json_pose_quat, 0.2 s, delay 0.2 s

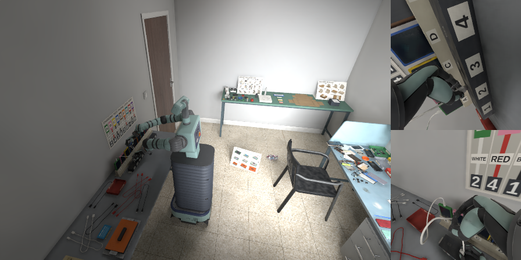R 554 132 1025, -21 69 -70, 98 19 -11, 0, tips 14 34 90, 16 45 91, 5 38 54. L 553 107 838, 16 89 -43, -98 18 1, 2, tips 12 -31 104, 17 -45 105, 3 -45 106. Base. Camera -353 1381 2147, 18 -81 -55, -98 -21 -1
{"right": {"position": [0.554, 0.132, 1.025], "rotation": [0.330, -0.602, -0.697, -0.209], "gripper": 0.000, "thumb": [0.014, 0.034, 0.090], "index": [0.016, 0.045, 0.091], "middle": [0.005, 0.038, 0.054]}, "left": {"position": [0.553, 0.107, 0.838], "rotation": [0.406, -0.539, 0.653, 0.343], "gripper": 0.002, "thumb": [0.012, -0.031, 0.104], "index": [0.017, -0.045, 0.105], "middle": [0.003, -0.045, 0.106]}, "base": [0.000, 0.000, 0.000]}

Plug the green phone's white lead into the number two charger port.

{"right": {"position": [0.556, 0.133, 1.024], "rotation": [0.330, -0.602, -0.697, -0.208], "thumb": [0.015, 0.039, 0.089], "index": [0.017, 0.042, 0.090]}, "left": {"position": [0.553, 0.106, 0.840], "rotation": [0.405, -0.539, 0.654, 0.343], "gripper": 0.000, "thumb": [0.016, -0.060, 0.089], "index": [0.016, -0.025, 0.095], "middle": [0.004, -0.035, 0.100]}}
